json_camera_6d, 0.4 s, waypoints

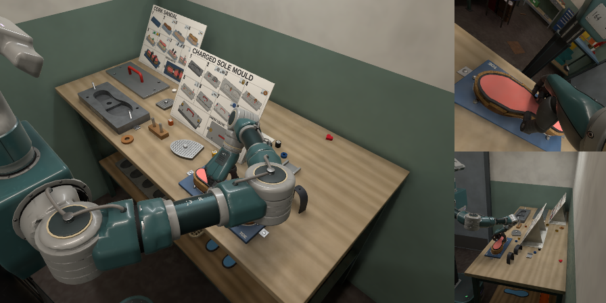R -9 121 937, 4 75 66, -69 50 -52, 27, tips 16 18 106, 16 76 108, 6 44 74, -10 40 66, -22 39 59. Base. Camera 772, -1 -74 -68
{"arm": {"position": [-0.009, 0.121, 0.937], "rotation": [0.721, 0.439, -0.536, -0.692, 0.498, -0.523], "gripper": 0.027, "thumb": [0.016, 0.018, 0.106], "index": [0.016, 0.076, 0.108], "middle": [0.006, 0.044, 0.074], "ring": [-0.010, 0.040, 0.066], "little": [-0.022, 0.039, 0.059]}, "base": [0.000, 0.000, 0.000]}

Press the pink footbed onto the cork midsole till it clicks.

{"arm": {"position": [-0.011, 0.118, 0.932], "rotation": [0.722, 0.436, -0.537, -0.692, 0.484, -0.536], "gripper": 0.028, "thumb": [0.016, 0.017, 0.106], "index": [0.016, 0.076, 0.108], "middle": [0.006, 0.044, 0.074], "ring": [-0.010, 0.041, 0.066], "little": [-0.021, 0.039, 0.060]}, "base": [0.000, 0.000, 0.000]}
